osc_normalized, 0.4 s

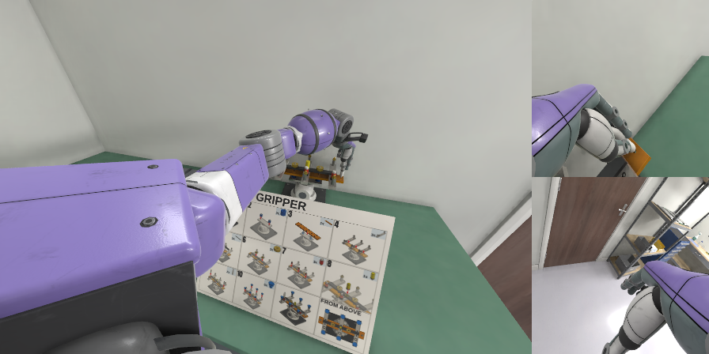R 380 -438 475, 0 0 -100, 98 -18 0, 96, tips 15 -12 123, 21 106 124, 4 106 125, -13 107 122. L 682 490 185, 5 -4 -100, -92 -40 -3, 4, tips 15 -36 124, 24 -52 126, 6 -57 125, -10 -43 56. Base. Head 63 32. Camera 127 80 517, 39 76 -52, 89 -45 0

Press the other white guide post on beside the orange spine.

[0.000, 0.000, 0.000, 0.000, 0.000, 0.000, -1.00, 0.000, 0.000, 0.000, 0.000, 0.000, 0.000, 0.000, 0.000, 0.000, 0.000, 0.000, 0.000, 0.000, 0.001, -0.036, 0.000, 0.000, 0.000, 1.00, 0.000, 0.000, 0.000, 0.000, 0.000, 0.000, 0.000, 0.000, 0.000, 0.000, 0.000, 0.000, 0.000, 0.000, 0.000, 0.000, 0.000]
